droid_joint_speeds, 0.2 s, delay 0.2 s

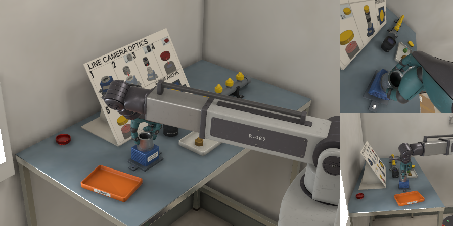R joints -9 92 146 -34 -108 112, 645 -13 91, 1 0 -100, -34 -94 0, 43, tips 15 15 122, 24 73 123, 6 73 123, -8 29 64, -17 30 57. Torso joints 618. Camera -174 1270 1079, 43 -75 -51, -87 -50 1

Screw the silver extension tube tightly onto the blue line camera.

[0.00, 0.00, 0.000, 0.00, 0.00, 0.00, 0.51, 0.000, -0.005, 0.000, -0.004, 0.006, 0.000, 0.000, 0.006, -0.003, 0.000, 0.000, 0.000, 0.000, 0.000, 0.000, 0.000]
